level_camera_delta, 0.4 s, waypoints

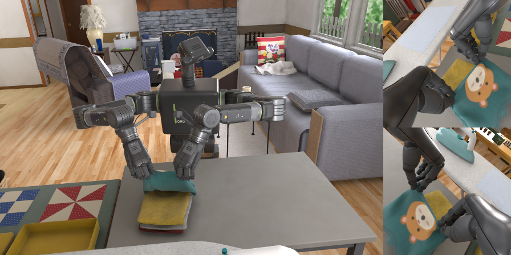R -171 575 863, 14 97 22, 40 15 -90, 0, tips 14 38 125, 25 46 124, 5 51 126, -13 47 122, -28 49 109. L -55 576 854, -10 96 25, 54 -15 82, 0, tips 16 -39 125, 22 -53 127, 4 -52 126, -12 -47 122, -27 -49 110. Base. Camera 1547, -2 42 91, 100 4 0

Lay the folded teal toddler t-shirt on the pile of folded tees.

R495546447512501500500t505530487i493489495m500491495r500501500l500501500 L495546447511500499500t502471487i497519492m500508495r500500500l500500500 B500500500
